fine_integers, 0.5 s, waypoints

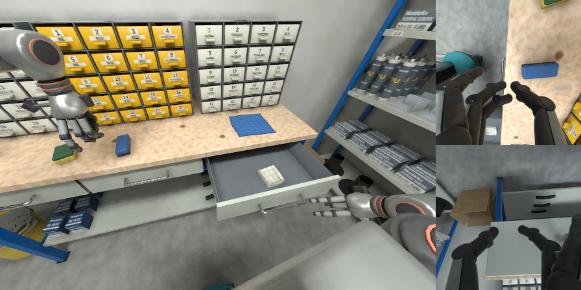R 236 -555 761, 56 -6 -83, 11 99 0, 34, tips 0 -27 145, 23 102 129, 0 25 147, -23 103 129. L 621 224 1012, 0 1 -100, 99 -12 0, 7, tips 0 13 145, 23 -51 147, 0 -11 147, -23 2 139. Base. Camera 129 -29 1304, 70 -26 -66, -35 -94 0
23629,-55513,76100,1356,25423,-443,3394,0,-2668,14501,2303,10232,12928,0,2496,14654,-2303,10256,12922,62123,22364,101242,-23429,-20872,-67,651,0,1306,14534,2303,-5124,14684,0,-1116,14653,-2303,202,13919,0,0,0

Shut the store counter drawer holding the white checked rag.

25900,-55795,75896,1292,24495,-529,3419,0,-2628,14488,2303,10249,12941,0,2502,14648,-2303,10271,12951,62138,22408,101186,-23430,-20874,-62,660,0,1249,14474,2303,-5136,14691,0,-1110,14657,-2303,138,13940,11,-2,1
